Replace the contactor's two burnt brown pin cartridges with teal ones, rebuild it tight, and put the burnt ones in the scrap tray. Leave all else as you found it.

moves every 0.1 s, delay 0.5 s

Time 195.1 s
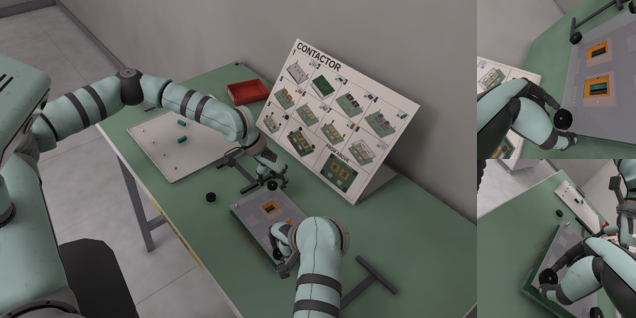C544 R521682364500600500449500586013t514522604i513556605m506538553e512643276 L520682415500600501403500523027t513488605i512434606m506464562e429629448

R499499500500481500500
R499498500500473500500
R499498500500470500500
R499499500500469500500
R498498500500469499500
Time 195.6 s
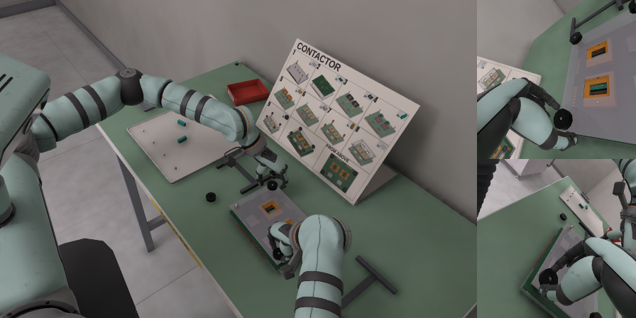C544 R521682364500600500446500584012t513522604i513556605m506538553e512643277 L520682415500600501403500523027t513488605i512434606m506464562e429629448

R498498500499477499500
R499498500499489500500
hold
R499498500500500499500
hold
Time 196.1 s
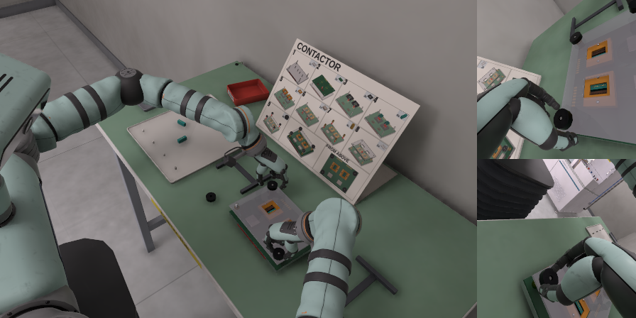C544 R521682364500600500408500540012t513522604i513556605m506538553e514642291 L520682415500600501403500523027t513488605i512434606m506464562e429629448

hold
Rt500506499i501493499
Rt500499500i500499500
Ri500501500
Rt500498500i500501500
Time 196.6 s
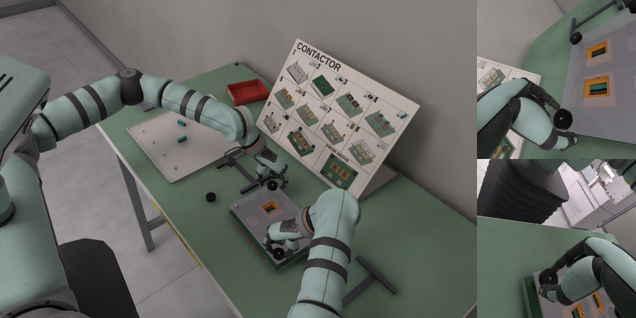C544 R521682364500600500405500531012t513522604i513556605m506538553e514642294 L520682415500600501403500523027t513488605i512434606m506464562e429629448

Rt500498500i500502500
Rt500497500i500502500
Rt500497500i500503500
Rm500499503
Ri500502500m500500505
Rm500500505
Rm499500505
Rm499499504
Rm500499504
Rm500500502
hold
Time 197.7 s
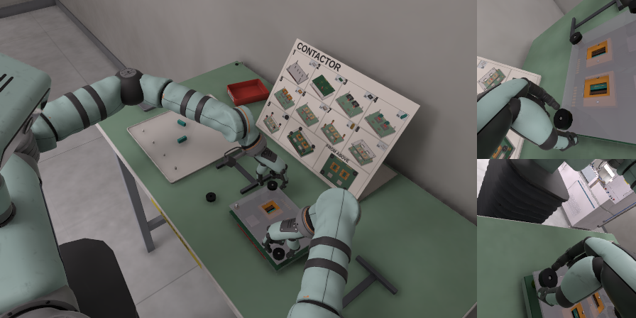C544 R521682364500600500405500531020t513517604i513561606m506537555e514642294 L520682415500600501403500523027t513488605i512434606m506464562e429629448

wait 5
R498499499500507500500
R498499499500519500500
R499498499500527500500
R499498499500530500500
R499499499500530500500
